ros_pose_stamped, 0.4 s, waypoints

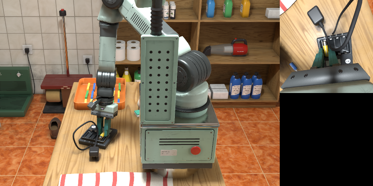R 137 272 49, -20 7 -98, 35 94 0, 19. Camera -1176 155 914, 89 -2 -46, -2 -100 1
pose: {position: {x: 0.1369, y: 0.2724, z: 0.0491}, orientation: {x: -0.178, y: -0.978, z: -0.019, w: 0.104}}
gripper: {position: 0.0189}

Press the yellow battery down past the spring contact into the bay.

pose: {position: {x: 0.1388, y: 0.2711, z: 0.0613}, orientation: {x: -0.179, y: -0.978, z: -0.019, w: 0.104}}
